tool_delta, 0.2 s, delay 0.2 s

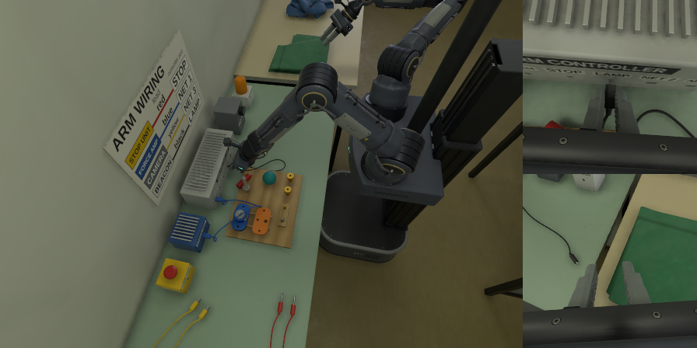R 214 778 1159, -69 71 -15, -21 0 98, 30. L -192 933 619, -55 82 13, 23 0 97, 12. Base. Camera 982, -7 85 52, 100 8 0

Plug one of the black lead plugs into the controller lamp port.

R499500499 L514500508500501500488 B500500500
